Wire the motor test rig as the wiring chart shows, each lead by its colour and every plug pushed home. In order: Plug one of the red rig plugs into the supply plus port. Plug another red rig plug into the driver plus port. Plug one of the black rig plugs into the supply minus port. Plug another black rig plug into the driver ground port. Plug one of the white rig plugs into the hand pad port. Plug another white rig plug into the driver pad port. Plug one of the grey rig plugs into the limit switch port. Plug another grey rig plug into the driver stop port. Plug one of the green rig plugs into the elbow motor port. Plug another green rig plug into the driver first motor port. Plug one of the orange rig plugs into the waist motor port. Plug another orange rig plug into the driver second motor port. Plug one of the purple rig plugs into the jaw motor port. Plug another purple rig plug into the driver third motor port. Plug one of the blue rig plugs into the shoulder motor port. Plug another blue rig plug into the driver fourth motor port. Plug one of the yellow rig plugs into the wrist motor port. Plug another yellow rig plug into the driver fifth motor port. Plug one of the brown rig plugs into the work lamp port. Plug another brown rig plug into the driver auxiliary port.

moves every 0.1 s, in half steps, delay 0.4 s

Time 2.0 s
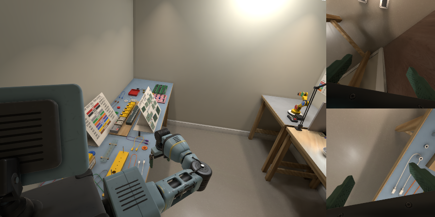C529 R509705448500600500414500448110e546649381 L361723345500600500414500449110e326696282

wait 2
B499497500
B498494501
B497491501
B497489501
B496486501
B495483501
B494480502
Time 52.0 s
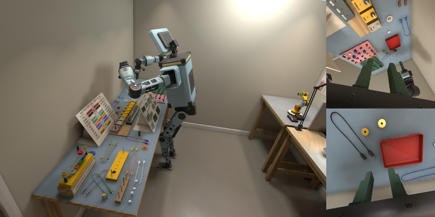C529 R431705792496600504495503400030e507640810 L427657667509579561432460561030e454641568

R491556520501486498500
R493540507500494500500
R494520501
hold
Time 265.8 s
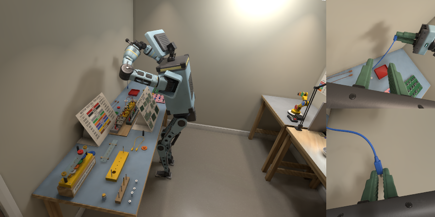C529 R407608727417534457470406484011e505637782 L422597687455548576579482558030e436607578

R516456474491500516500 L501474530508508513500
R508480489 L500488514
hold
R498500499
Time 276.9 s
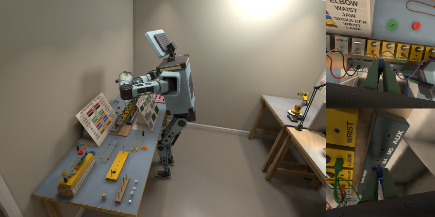C529 R446725655518585451594500535011e479670745 L421688629485599505526499597011e441637550

R498504499
R498508499
R498512499
R497514498
R497514498
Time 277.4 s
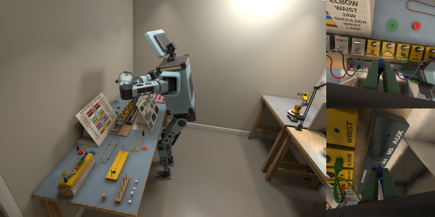C529 R446725655518585451594500535011e479670745 L421688629485599505526499597011e441637550

R500512497
R501510498
R501510498
hold
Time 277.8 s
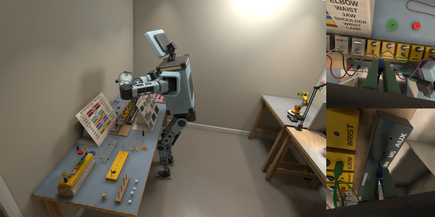C529 R445728655519585451594500535011e480672744 L421688629485599505526499597011e441637550

hold
hold
R501510498
R501512498
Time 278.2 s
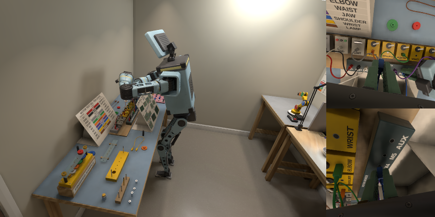C529 R445729655518585451594500535011e480672743 L421688629485599505526499597011e441637550

R501518498
R501522498
R501524498
R501518498
R501520498
Re498500496
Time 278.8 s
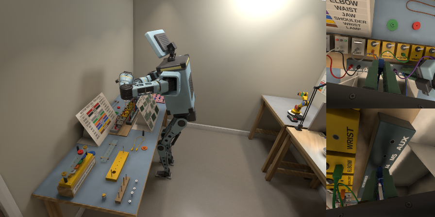C529 R445729655518585450594500535011e480673743 L421688629485599505526499597011e441637550

R501520498503500500500
hold
hold
R500510500502500501500
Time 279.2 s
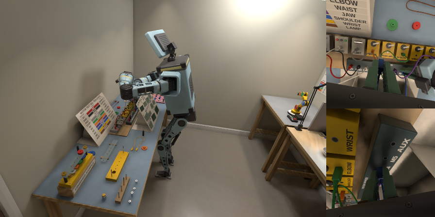C529 R445730655519584450594500535011e480673743 L421688629485599504526499597011e441637550

R500500500500500500510
R500498500
hold
hold
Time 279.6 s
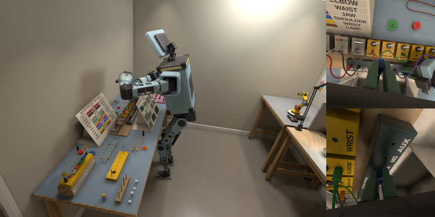C529 R445730655519584449594500535011e480672743 L421688629485599504526499597011e441637550

R499498502
R498490506
R495480514
R491462523 L499502502
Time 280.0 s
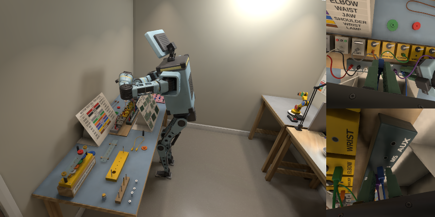C529 R445730655519584450594500535021e480672743 L421688629485599505526499597011e441636550

R487444532 L496502502500498497500
R486424541 L490504508499498494500
R485414548 L484508513499496492500
R501420557497502498500e515458552 L472514522496494485500
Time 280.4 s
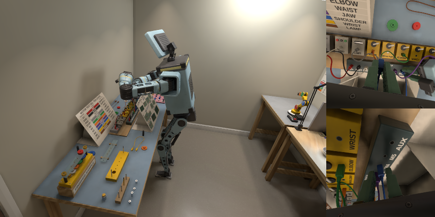C529 R444725658519584450594500535021e480670746 L421688629485599505526499597011e441636550

R522434562492506494500 L463520532496492478500
R543458567484510491500 L454528544495490472500
R558480568478512489500 L451536549495488469500
R554492555481510489500 L462552547494486467500e484522592
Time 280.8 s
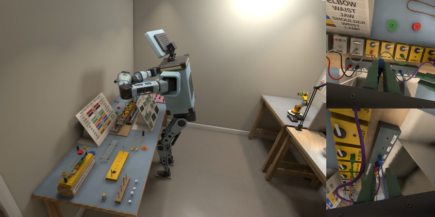C529 R442708668519584449594500534021e481662755 L417689632492600503523499597011e439637555

R541496539486508492500 L480568539494486467500e493530586
R523498519491504496500 L499584526496490475500e502542563
L515594513497494483500e508550537
R500502500 L528582502
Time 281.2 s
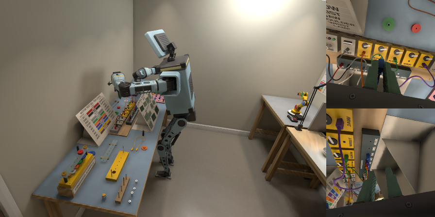C529 R453702682519575437596498527021e496661770 L408697642516599499514499599011e435641573

R500502500 L535566493500498497500
L541546487
L543536484
L539526483
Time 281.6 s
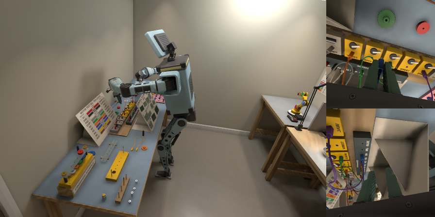C529 R456701684519572434597497525021e501662773 L411716645530595498509500600011e436651583

L534522483
L530514485
L529508486
L528504485
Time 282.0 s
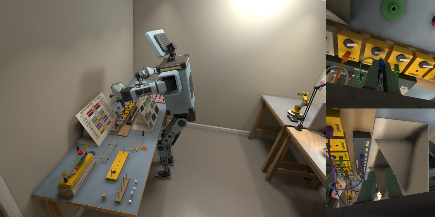C529 R456701684519572434597497525021e501662773 L419724642530595498508500600011e438656576

L526502487e503496478
L520500489
L512498494
L504500498
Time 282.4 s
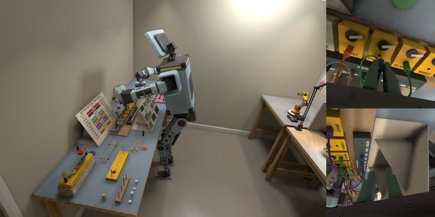C529 R456701684519572434597497525021e501662773 L426726639530595498508500600011e439657571

L493498503
L485494507
L480492508
L483494507
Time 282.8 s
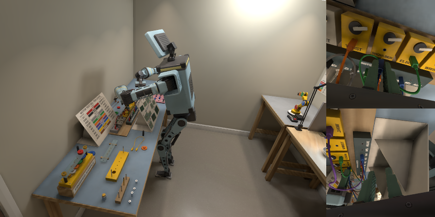C529 R456702684519572434597497525021e501661773 L429726638530595498508500600011e439657569

L487496505
hold
hold
hold
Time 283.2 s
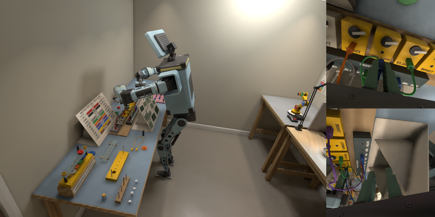C529 R456702684519572434597497525021e501661773 L425725639530595498508500600011e439656571

hold
hold
hold
hold
L500506497
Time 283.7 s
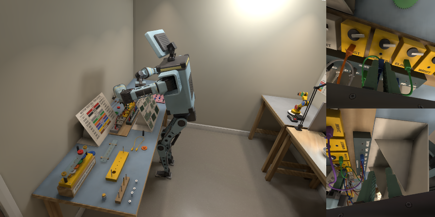C529 R456702684519572434597497525021e501661773 L424724639530595498508500600011e438656572

L500510497
L500516497
L498520499
L500524500
L501524498
L501524498
L501526498
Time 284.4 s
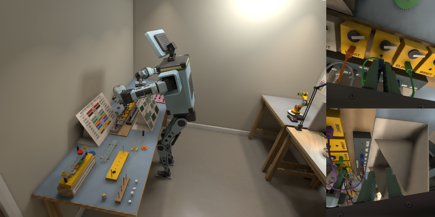C529 R456702684519572434597497525021e501661773 L424727639530595498508500600011e439657572

hold
L501518498
hold
hold
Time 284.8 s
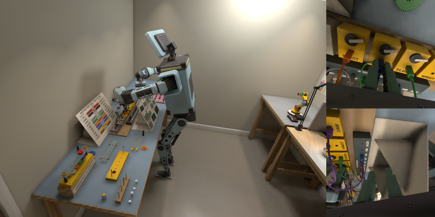C529 R456702684519572434597497525021e501661773 L424730639531595498508499600011e439659572

L501508498
L501502498502500501510
L500500500
hold
L500498500
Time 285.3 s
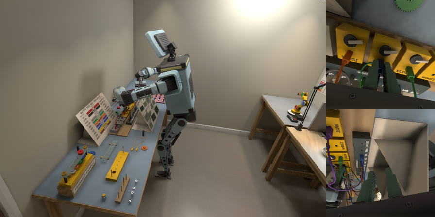C529 R456702684519572434597497525021e501662773 L424730639531595498508500600011e439659573

L500496500
L497490500
L493480500
L488464499
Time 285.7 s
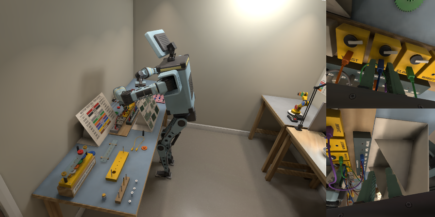C529 R456701684519572434597497525021e501661773 L424730639531595499508499600021e439659572

L484448501e489468502
L479428502
L477416501
L477412501
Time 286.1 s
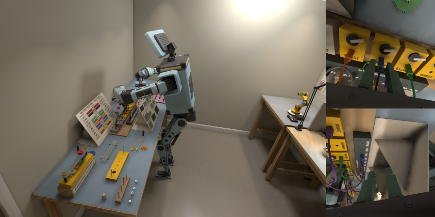C529 R456701684519572434597497525021e501661773 L423725639530595499508499600021e439657571

R500500500 L480418501
L484436501498500499500
R499498502500500500509 L491456499498500499509
R496486502502498504500 L499474487499494502500
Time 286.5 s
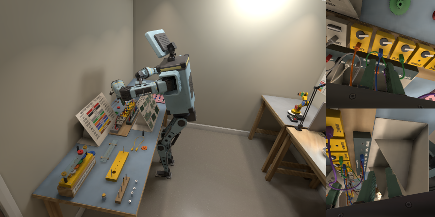C529 R456701684519572434597497525021e501661773 L418708639530595499508499600021e436648571

R489468505504496508500 L508482471498484503500
R483444507504494515500 L515482447497472505500e512484435
R478426511507490522500 L520476426495462507500
R472410515509488526500e478448507 L524470407494454508500
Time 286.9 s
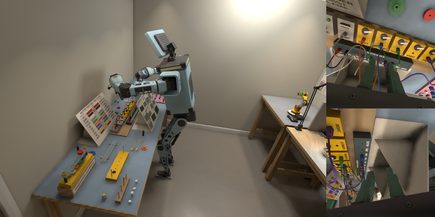C529 R455700684519573434597498526030e501661773 L416698638530595498506500600030e435643571

R468400514509486529500e476442503 L527468399493450507500
R468404514509486529500e477446498 L529470396493448507500
R471410514510486527500 L531474394491450509500
R478432511508490520500 L535492395493454507500
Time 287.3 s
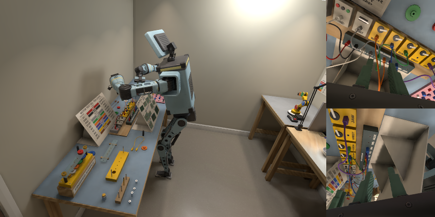C529 R451685687512578439594511532030e497653775 L420692623525597502480503598030e440640553

R483450507504494515500 L537506396495460507500
R489474505503496510500 L540522398497468505500
L541534400495472504500
L543540401495474504500
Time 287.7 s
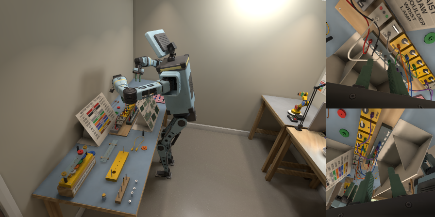C529 R444666690501584445587526542030e493643774 L426688601517598505445505584030e454636530

R500500500 L544542399495476504500
L544542399497476505500
L543542401497476505500
L544542399495476504500
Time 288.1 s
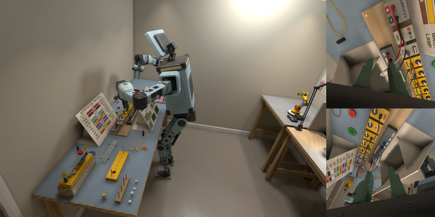C529 R443663690499584446585529544030e492641774 L435694579512599505428505569030e474635514

L544542399495476504500
L544542399497474505500e592472484
L544542399497474505500e585476491
L543542401497476505500e577478495
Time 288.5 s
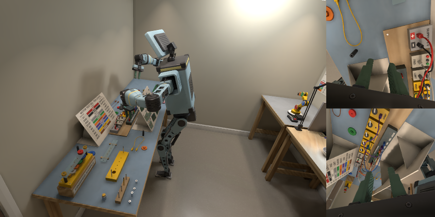C529 R443663690499584446585529544030e492641774 L445703557507600504416504554030e496630504

L543542401497476505500
L541542404497476505500
L541548411496478502500
L533552433496482502500
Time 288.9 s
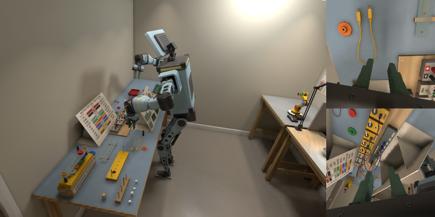C529 R443663690499584446585529544030e492641774 L455712535504600503407502538030e515624502

L525554454498488503500
L513548478499494502500
L505536493e487514498
L500518500500498500500
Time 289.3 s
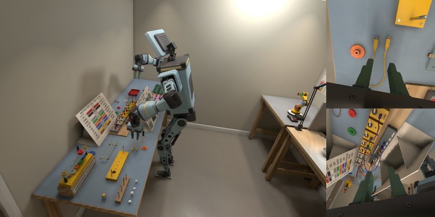C529 R443663690499584446585529544030e492641774 L463722517501600501402500522030e522621502

L500506500
hold
hold
L500510497499500502497
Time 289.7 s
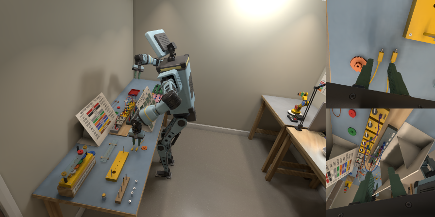C529 R443663690499584446585529544030e492641774 L465730514500600500402500519030e520623502

L497524493
L497538490498502499500
L496546488
L497544490
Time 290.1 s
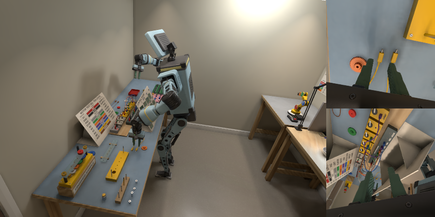C529 R443663690499584446585529544030e492641774 L465731514499600500402499518028e520623502

L499534494
L500522500
L500514500499500502473
L500508500
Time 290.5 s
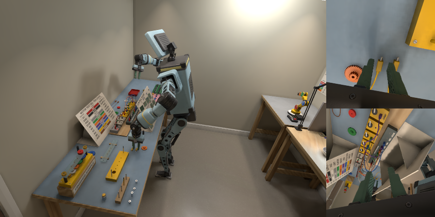C529 R443663690499584446585529544030e492641774 L464740512500600499402500519027e513626502

hold
L497500500500500500500
R498500499 L498498499
R496494495500498503500 L500484500
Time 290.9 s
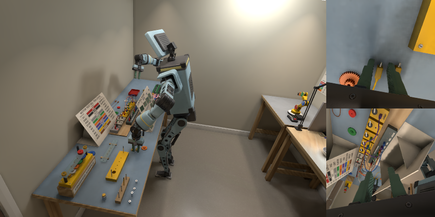C529 R443663690499584446585529544030e492641774 L464744511500600499402500519013e510627502

R495486489503496510500 L501464498
R493474483506492516500 L500438500e550478499
R488466475507490522500 L498414499502500501500e565474502
R484456467509488526500 L493396495504502508500e576468507
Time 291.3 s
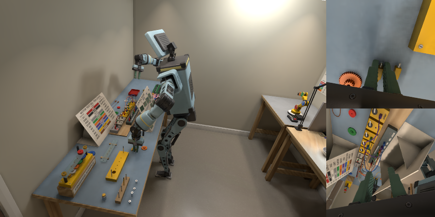C529 R443662690499584446585530544030e492641774 L464742511500600499402500519011e511627502

R483454461509486529500 L488388489505506513500e580468512
R480446459511486532500 L477384484509510521500e582474516
R480446459511486532500 L471384479512514528500e578484518
R480444456511484532500 L467386474513514534500e572496519
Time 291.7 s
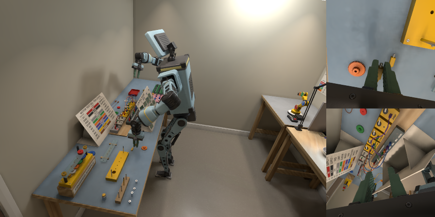C529 R440656685489586450576539552030e487637770 L463725511497600500402497520011e524621503

R480442456510484534500 L465384473512514535500e563508518
R480444456510484534500 L465384473513516536500e550520516
R480442456510484534500 L465382473515516535500e536526511
R480444456510484534500 L465382473515516535500
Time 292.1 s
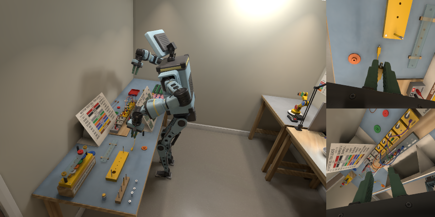C529 R436643676474586455559551563030e480628763 L457700507478597508407477527011e541617506

R480442456512484535500 L464382475513516536500
R480444456510486534500 L465386483513514534500
R480444459510486531500 L465392495513514531500
R482450463509486529500 L465404522513514526500
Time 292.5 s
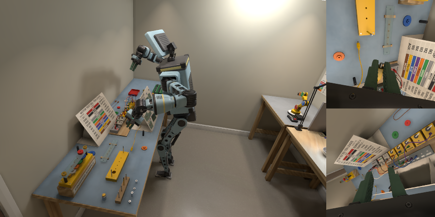C529 R432631666458580458536557573030e474620756 L450675501456587521420451534011e549622509

R484456467509488526500 L464414548513514524500
R486460471507490525500 L464428575512512518500
R490462473507492522500 L464436597511512512500
R490464473506490519500e500472483 L465440605512512511500
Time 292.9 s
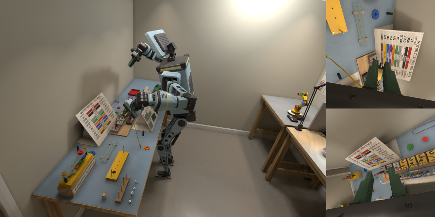C529 R427619657445572459514557581030e471612748 L443652501440573535437431536011e547627507

R488466475506490519500e500476483 L462442606512512511500
R488466475505492521500 L463442604512512511500
R490466473505492521500 L465442605512512511500
R490466473506490519500 L465442605511512512500
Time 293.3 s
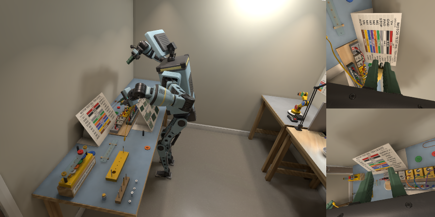C529 R425611651436565458499553585030e470607743 L435637520437563546448422535011e542628506

R490464473506490519500 L465440605511512512500
R488464475505492521500 L465442605512512511500
R490464473505492521500 L466442603512512511500
R490464473506490519500 L466442603511512512500
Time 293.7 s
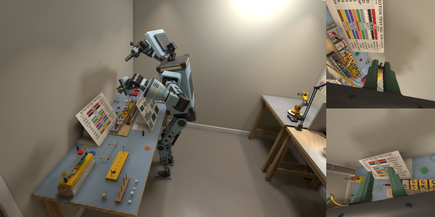C529 R422604645431557456486548586030e470603739 L427625542437553556458415533011e532627503

R491464474508490520500 L466440603511512512500
R491466474508490520500 L465440605512512511500
R490466473505492521500 L466440603512512511500
R490464473505492521500 L466442603512512511500
